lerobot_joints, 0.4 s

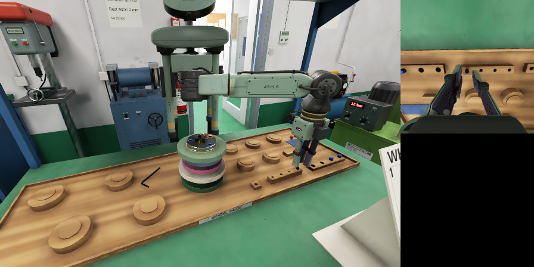R joints 6 106 -91 79 106 -92 57, 709 334 65, 0 0 -100, 28 -96 0, 22. Torso joints 617. Base. Camera 1175 -23 418, -89 6 -45, 7 100 -1
{"j1.pos": 6.0, "j2.pos": 106.4, "j3.pos": -90.7, "j4.pos": 79.2, "j5.pos": 106.2, "j6.pos": -92.2, "j7.pos": 57.0, "grip.pos": 18, "t1.pos": 616.8, "forward.pos": 0.0, "left.pos": 0.0, "turn_left.pos": 0.0}

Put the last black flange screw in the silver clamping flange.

{"j1.pos": 6.6, "j2.pos": 104.9, "j3.pos": -91.4, "j4.pos": 80.6, "j5.pos": 104.9, "j6.pos": -91.0, "j7.pos": 57.6, "grip.pos": 5, "t1.pos": 616.8, "forward.pos": 0.0, "left.pos": 0.0, "turn_left.pos": 0.0}
